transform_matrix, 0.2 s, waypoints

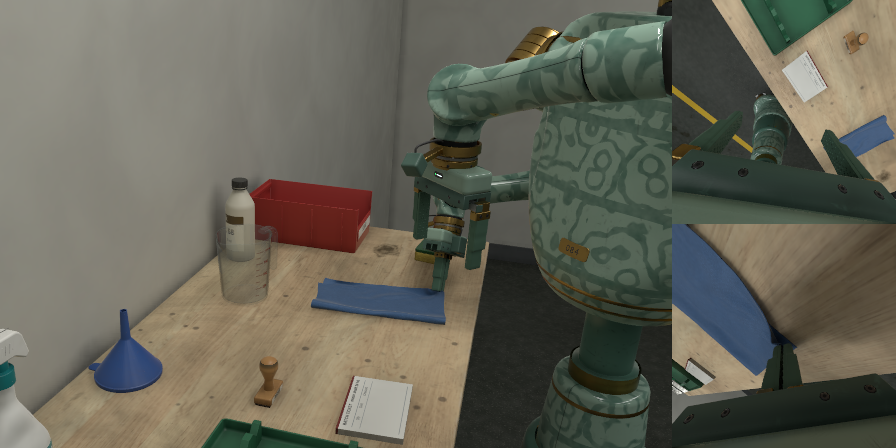R 121 -359 928, 34 31 -89, -87 -26 -42, 2. L 412 -3 1211, 0 0 -100, 0 -100 0, 110. Camera 989 680 1570, -47 -81 -35, -87 49 3
right matrix: 0.359 -0.869 0.340 0.121 -0.916 -0.258 0.309 -0.359 -0.181 -0.423 -0.888 0.928; gripper: 0.002
left matrix: 1.000 0.001 0.000 0.412 0.001 -1.000 0.000 -0.003 0.000 0.000 -1.000 1.211; gripper: 0.110

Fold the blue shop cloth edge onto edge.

right matrix: 0.364 -0.869 0.334 0.121 -0.914 -0.263 0.310 -0.359 -0.181 -0.418 -0.890 0.928; gripper: 0.029
